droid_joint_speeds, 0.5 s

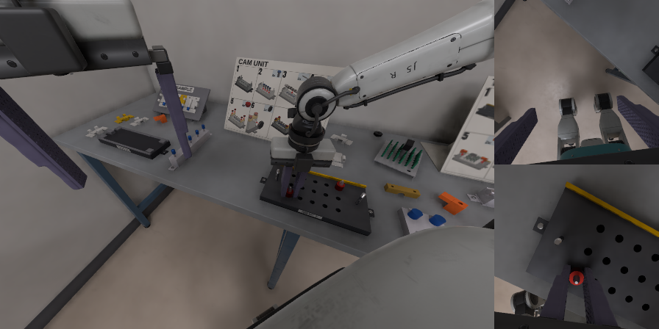R joints -29 133 25 128 -65 60 -99, 352 -268 34, 0 0 -100, -49 -87 0, 21. L joints 111 14 -68 90 -67 115 -94, 371 31 248, 0 0 -100, 0 -100 0, 128. Torso joints 280. Base. Head -26 43. Camera 145 -36 404, 66 -32 -68, -44 -90 0

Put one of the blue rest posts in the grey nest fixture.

[0.00, 0.00, 0.00, 0.00, 0.00, 0.00, 0.00, 0.72, 0.00, 0.00, 0.00, 0.00, 0.00, 0.00, 0.00, 0.00, 0.000, 0.000, 0.000, 0.000, 0.00, 0.00]
